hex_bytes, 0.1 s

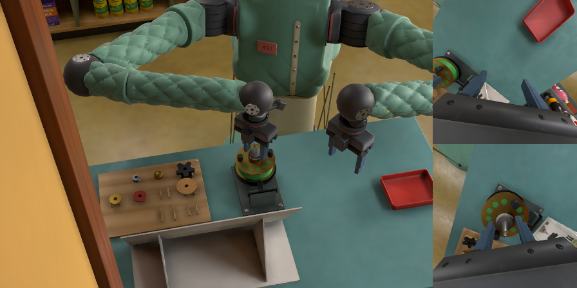R 56 1390 1190, 0 100 1, 78 0 -63, 45. L 283 1311 1088, 0 100 0, 68 0 -73, 75. Camera 1514, -3 75 66, 100 4 0

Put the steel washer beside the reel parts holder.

8007FF8007F4803800A3F800800800800800800511
